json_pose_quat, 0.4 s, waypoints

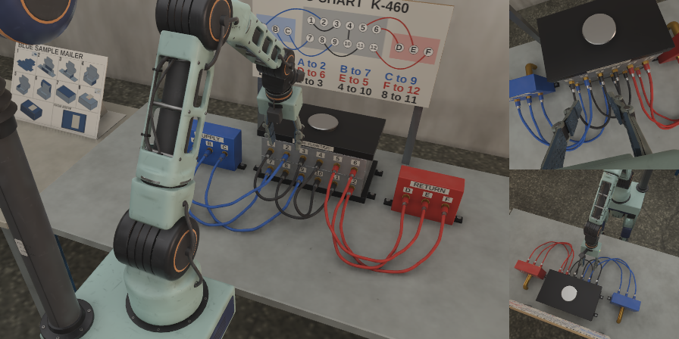R 587 -38 1075, 34 0 -94, -1 -100 0, 60. Base. Camera -427 -351 1782, 74 29 -61, 37 -93 0
{"arm": {"position": [0.587, -0.038, 1.075], "rotation": [0.000, -0.985, 0.003, -0.171], "gripper": 0.060}, "base": [0.000, 0.000, 0.000]}

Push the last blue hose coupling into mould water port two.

{"arm": {"position": [0.544, -0.045, 1.100], "rotation": [0.001, -0.949, 0.003, -0.315], "gripper": 0.080}}
